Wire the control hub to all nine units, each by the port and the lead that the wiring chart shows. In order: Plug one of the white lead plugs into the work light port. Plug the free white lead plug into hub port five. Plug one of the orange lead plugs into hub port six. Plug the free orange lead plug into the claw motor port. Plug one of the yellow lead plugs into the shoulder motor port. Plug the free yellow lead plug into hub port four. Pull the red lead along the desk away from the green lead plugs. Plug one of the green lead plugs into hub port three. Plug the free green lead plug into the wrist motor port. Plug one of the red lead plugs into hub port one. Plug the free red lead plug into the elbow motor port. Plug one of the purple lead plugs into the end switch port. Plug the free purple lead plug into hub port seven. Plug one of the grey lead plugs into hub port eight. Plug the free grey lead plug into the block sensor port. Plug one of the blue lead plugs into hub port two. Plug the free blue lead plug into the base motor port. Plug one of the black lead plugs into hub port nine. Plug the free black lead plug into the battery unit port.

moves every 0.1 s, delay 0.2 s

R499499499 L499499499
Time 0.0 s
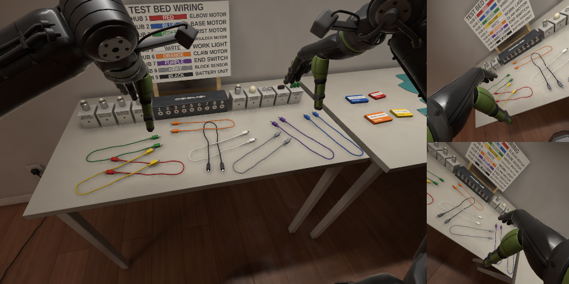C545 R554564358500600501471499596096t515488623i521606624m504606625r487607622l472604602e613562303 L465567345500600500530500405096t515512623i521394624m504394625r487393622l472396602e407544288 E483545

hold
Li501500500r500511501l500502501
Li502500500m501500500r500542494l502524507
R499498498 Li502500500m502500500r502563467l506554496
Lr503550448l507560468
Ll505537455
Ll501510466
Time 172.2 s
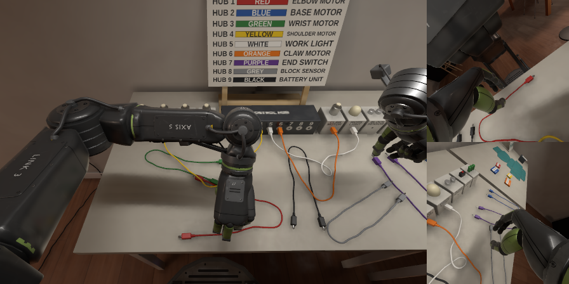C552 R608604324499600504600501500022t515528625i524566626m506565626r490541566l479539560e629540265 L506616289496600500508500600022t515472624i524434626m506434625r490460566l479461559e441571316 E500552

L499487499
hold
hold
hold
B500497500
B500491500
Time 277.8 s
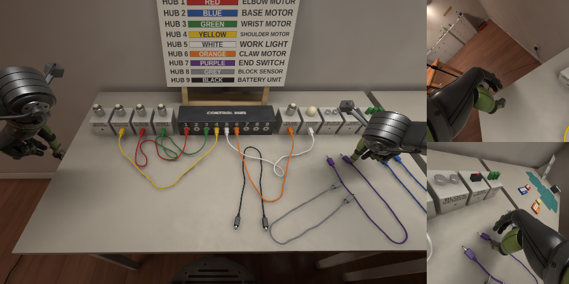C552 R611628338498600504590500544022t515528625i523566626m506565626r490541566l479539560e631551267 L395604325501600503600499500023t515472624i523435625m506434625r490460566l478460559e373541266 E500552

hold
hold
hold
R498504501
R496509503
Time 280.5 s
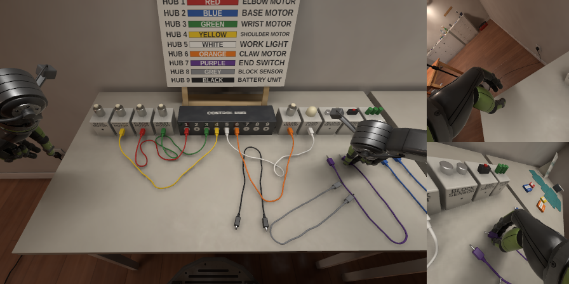C552 R610636339498600504590500544005t514536624i524557626m506556625r490541563l479539557e629553272 L394604325501600503600499500023t515472624i523435625m506434625r490460566l478460559e373542265 E500552

R500491499r500500497l500500498
R500481499500501501500
R501473499501504501500r500501497l500500498
R503468498503509501500
R506464498504514501500
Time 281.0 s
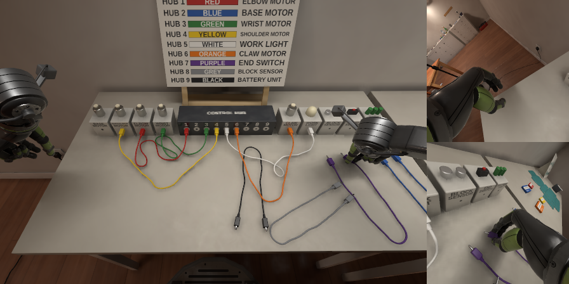C552 R610629339498600504591500542005t514536624i524557626m506556625r491541559l479540553e630551269 L394604325500600503600500500023t515472624i523435625m506434625r490460566l478460559e373542265 E500552

R512469496505516502500r499501498l500501499
R520481495505515501500
R521496495504512501500
R514510496502508500500e500500499
R507515497501504500500
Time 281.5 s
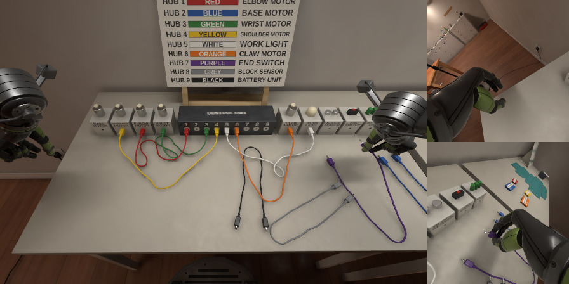C552 R617617338497599513599500517005t514536624i524557626m506556625r490542556l478541552e632550264 L394604325501600503600499500023t515472624i523435625m506434625r490460566l478460559e373542265 E500552

R502511499
R500507499r500501499l500501499
hold
hold
hold
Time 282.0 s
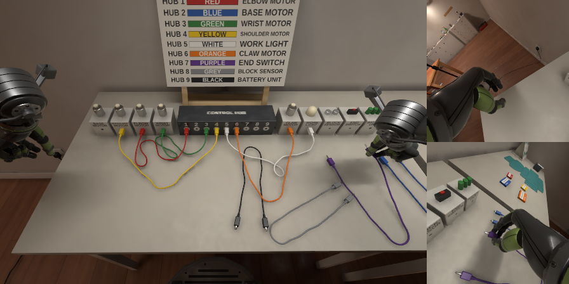C552 R619623337498599514599500514005t514536624i524556626m506556625r490543556l478542551e631550264 L394604325500600503600500500023t515472624i523435625m506434625r490460566l478460559e373542265 E500552

R500501505499503500500
R500504512498506500500
R500506518497509499500
R500506520496511499500
R500505521496511500500
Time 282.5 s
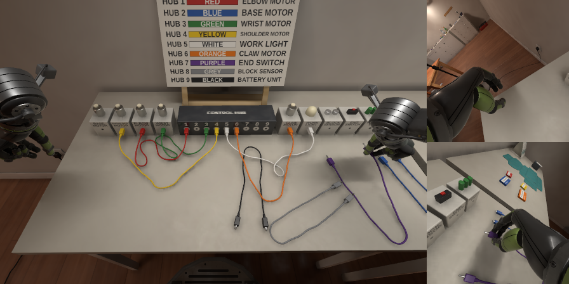C552 R619624341499599512600501507005t514536624i524556626m506556625r490543555l478542551e628550273 L394604325500600503600500500023t515472624i523435625m506434625r490460566l478460559e373542265 E500552

R500505519496511500500
R499504517497509500500
R499503515498507500500
R500501512499504500500
R500501508
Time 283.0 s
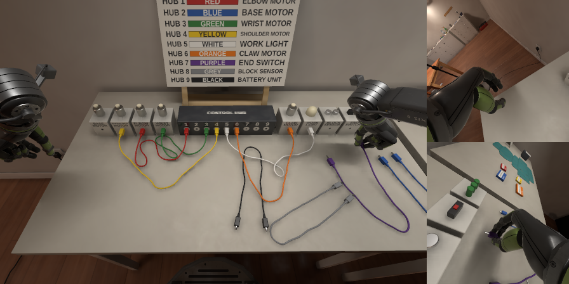C552 R619628352500600505599500488005t514536624i524556626m506556625r490543555l478542551e619551287 L394604324500600503600500500023t515472624i523435625m506434625r490460566l478460559e373542265 E500552

hold
R500499500
hold
hold
hold
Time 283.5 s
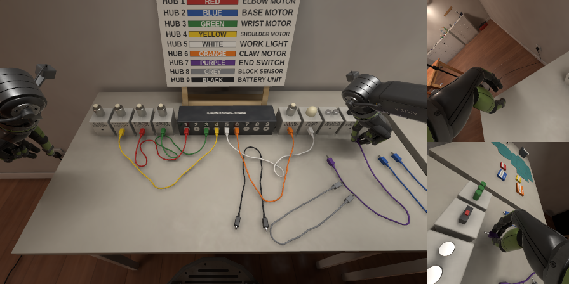C552 R619628355500600504599500486005t514536624i524556626m506556625r490543555l478542551e617552289 L394604324501600503600499500023t515472624i523435625m506434625r490460566l478460559e373542265 E500552

hold
R501499499
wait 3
R500499503500501500500
R499499507
R499499509
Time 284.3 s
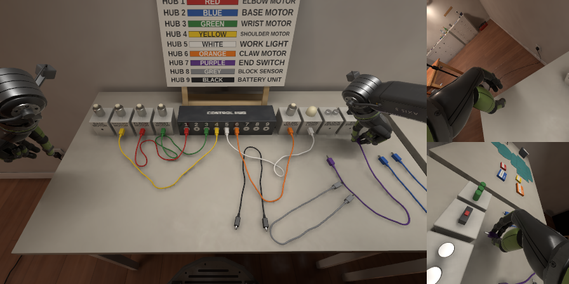C552 R620628356501600504599500485005t514536624i524556626m506556625r490543555l478542551e617552290 L394604324500600503600500500023t515472624i523435625m506434625r490460566l478460559e373542265 E500552

R499499508499500500500
R500499505
R500499502
R500498501
R500498501
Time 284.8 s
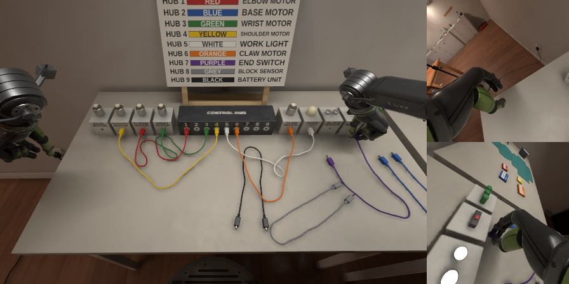C552 R619629359501600503599500485005t514536624i524556626m506556625r490543555l478542551e614552293 L394604324500600503600500500023t515472624i523435625m506434625r490460566l478460559e373542264 E500552

R500499502
R500499502
R500499501
R500499501
hold
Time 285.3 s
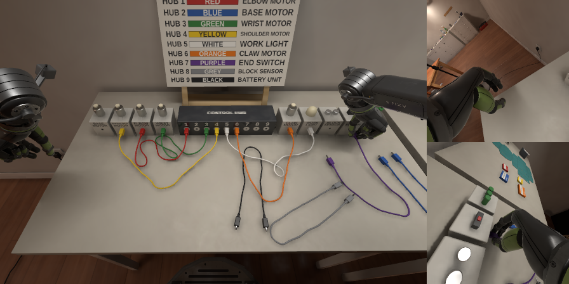C552 R619629360501600503599500485005t514536624i524556626m506556625r490543555l478542551e613553294 L394604324501600503600499500023t515472624i523435625m506434625r490460566l478460559e373542265 E500552

hold
R499498502500503500500
R498498503500506500500
R498498504500506500500
R498499504500505500500
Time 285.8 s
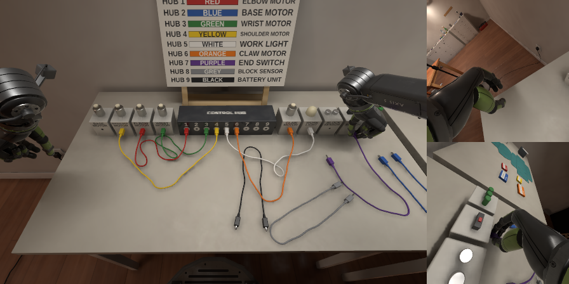C552 R619628361501600503598500481005t513536624i524556626m506556625r490543555l478542551e612553296 L394604325500600503600500500023t515472624i523435625m506434625r490460566l478460559e373542265 E500552

R498499504500504500500
R498499504500503500500
R498498505501502500500
R498498506
R498498506501500501500
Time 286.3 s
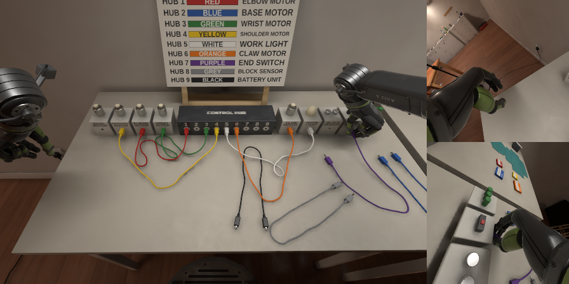C552 R619629363501600502596499473005t512536624i524556626m506557625r490543555l478542551e608554299 L394604325500600503600500500023t515472624i523435625m506434625r490460566l478460559e373542265 E500552

R498498507
R498498508
R498498508
R497498509
R497499509
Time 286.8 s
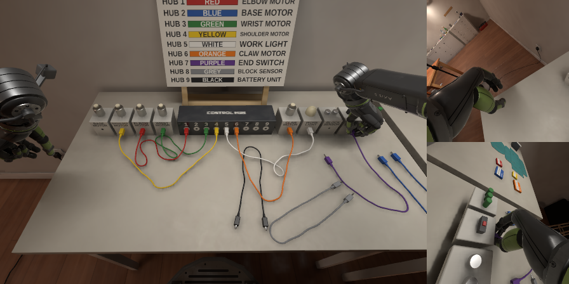C552 R619628364501600501596500473005t512537624i524556626m506558625r490543555l478542551e607555300 L394603325500600503600500500023t515472624i523435625m506434625r490460566l478460559e373542265 E500552

R497498507 L500500500
hold
hold
hold
hold
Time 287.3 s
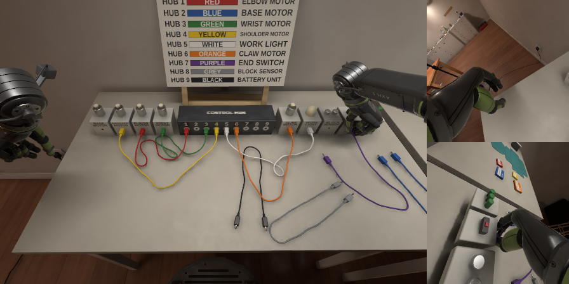C552 R619629365501600501596500473005t511538624i524557626m506558626r490543555l478542551e606555301 L394604325500600503600500500023t515472624i523435625m506434625r490460566l478460559e373542266 E500552

R499498502502496500500
R500498498503493500500
R501499497502492500500
R501499496501492500500
hold
hold
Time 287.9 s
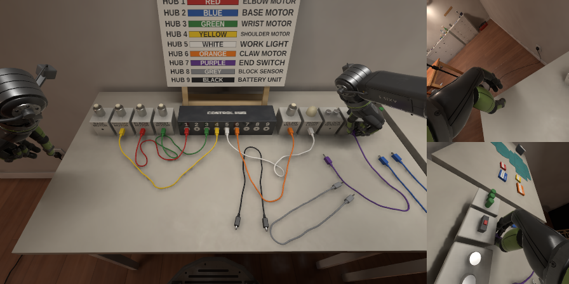C552 R619629363501600503598500482005t513537624i524557626m506557625r490543555l478542551e611553296 L394604325501600503600499500023t515472624i523435625m506434625r490460566l478460559e373542265 E500552

R500499498500499500500
hold
hold
R501499499t503520492i497489496m500492496r500499502l500499501
Rt502504497i499500498m500501498r500499504l501498505
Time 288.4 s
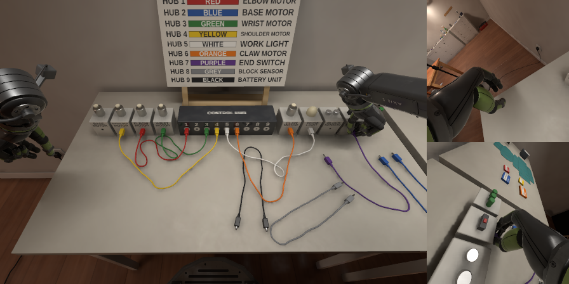C552 R619628363501600503599500485005t514536624i524557626m506557625r490542556l478542551e612553295 L394604324500600503600500500023t515472624i523435625m506434625r490460566l478460559e373542264 E500552

R501499499t501493500i500508500m500508500r500498508l501499506
Rt501492500m500508500r500499505l501498507
R501497500t501492501i500507500m500507501
R500496500t500496501i499502500m500502501r500500502
R499492499t500499500r500499503e499493500
R499486499t500501500r500500502
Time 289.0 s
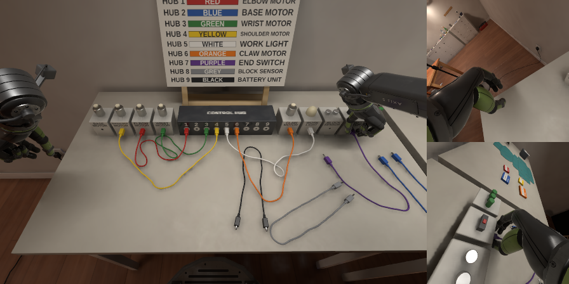C552 R620628363501600503599500485023t515528624i524565625m506566625r490541563l479539559e611553296 L394604324501600503600499500023t515472624i523435625m506434625r490460566l478460559e373542265 E500552

R498480497500499501500r500500502
R495477493500497501500
R488478485500494500500
R479481477500491500500
R472488468500488500500
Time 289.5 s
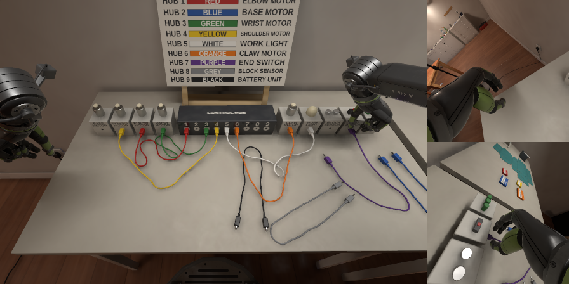C552 R618619361500600504599500488022t515528625i523565626m506565626r490540566l479539559e615547291 L394603324501600503600500500023t515472624i523435625m506434625r490460566l478460559e373542264 E500552

R468494463500486500500
R468501463499486500500
R471507467499487500500
R477514474499489501500
R483519480499492501500
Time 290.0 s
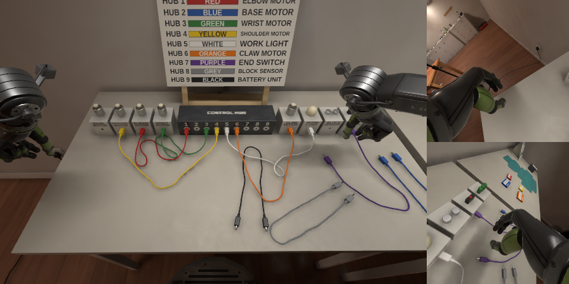C552 R600616342500600504599500515022t515528625i523565626m506565626r490540566l479539559e623545282 L394603325501600503600499500023t515472624i523435625m506434625r490460566l478460559e373542265 E500552

R489521487500495500500
R494520492500497500500
R498515496500498501500
R500510498
R500505499500500500500
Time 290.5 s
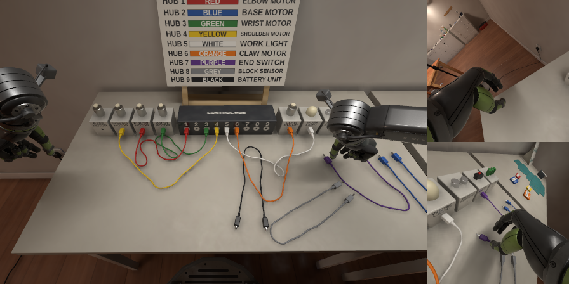C552 R594626336499600503597500524022t515528625i523565626m506565626r490540566l479539559e623549282 L394604325501600503600499500023t515472624i523435625m506434625r490460566l478460559e373542265 E500552

hold
hold
hold
R500504502500499500500
R499509505
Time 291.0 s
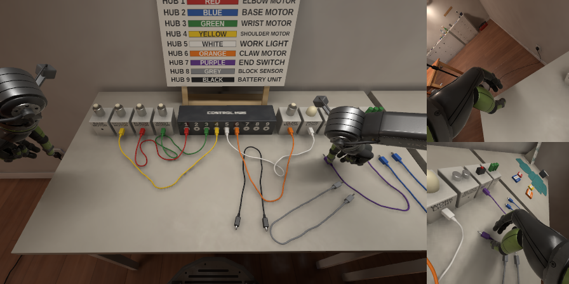C552 R594628336499600503597500524022t515528625i523565626m506565626r490540566l479539559e623550282 L394604325501600503600499500023t515472624i523435625m506434625r490460566l478460559e373542265 E500552

R498512505500499500500
R499513504e495503507
R500511502501499500500e496501505 Le500498500
R500507500
R500503499
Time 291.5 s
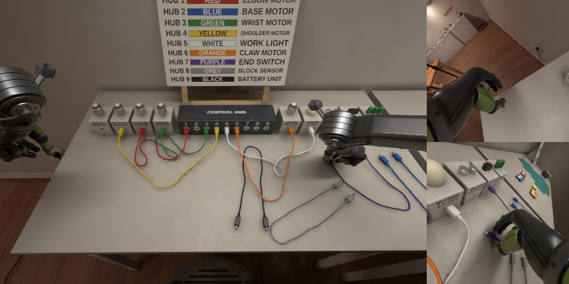C552 R594634338499600503596500526022t515528625i523565626m506565626r490540566l479539559e620551285 L394603324501600503600499500023t515472624i523435625m506434625r490460566l478460559e373541265 E500552

hold
hold
R499500499t500506500i500494500m500494500
hold
R499500499t500506500i500494500m500494500
Rt500505500i500494500m500494500
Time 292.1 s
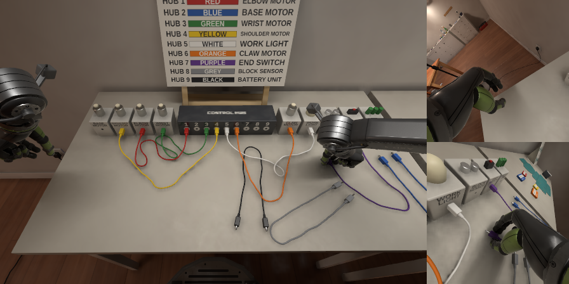C552 R594636339499600504596500527016t515531625i523562626m506562626r490540566l479539559e620552286 L394604325501600503600499500023t515472624i523435625m506434625r490460566l478460559e373541265 E500552

Rt500501500i500494500m500494500
Rt500507497i500496498m500497498r500500499
Rt502519493i499493496m499494496r500500497l500501498
Rt503529488i498490495m499490494l501500497
Rt503521492i498491496m499492496r500500497l501500497
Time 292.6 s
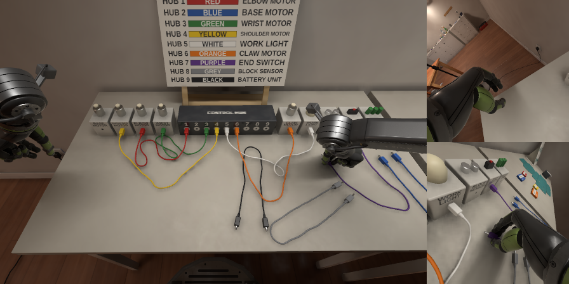C552 R593636339499600504596500527007t515535624i524557625m506557625r490540565l479539559e620552286 L394604325501600503600499500023t515472624i523435625m506434625r490460566l478460559e373541265 E500552

Rt502519493r500500497l501501498
Rm500491496r500500497l500500498
R501498500r500500497l500500498
R500492500
R500484499r500501497l500501498
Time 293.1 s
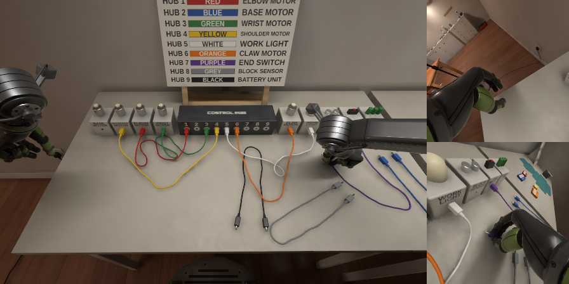C552 R593636339499600504596500527006t515536624i524558625m507557625r490540560l479539555e620552286 L394604325501600503600499500023t515472624i523435625m506434625r490460566l478460559e373541265 E500552

R500474499
R500466499
R500457499500501501500r500501498l500501498
R498449499501502501500
R490446499501502500500t503521492i497489496r499501499
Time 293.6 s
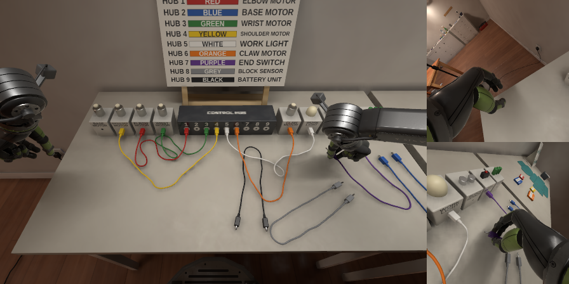C552 R593623339499600504596500526006t515536624i524558625m507557625r490541558l479540553e623546282 L394604324501600503600499500023t515472624i523435625m506434625r490460566l478460559e373541265 E500552

R480447499501502500500t503523491i497488496m499489495r499502499e493477505
R466457498502503500500t503526489i497487495m499488494l500501500
R453469498502503500500t504527488i497486494m498487493e474476527
R444483498501502501500e462470533
R441493498501503501500e453470535
